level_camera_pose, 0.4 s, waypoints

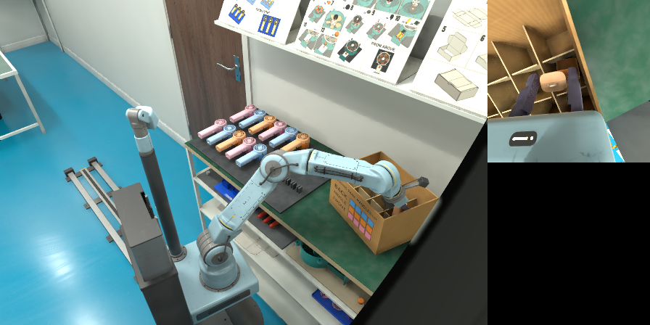R 468 925 864, 56 82 10, 22 -4 -97, 47. Base. Camera 1085, -4 63 78, 100 7 0
R617731466556582510522496403047 B500500500

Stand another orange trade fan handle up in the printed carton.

R616730466556582510522496403041
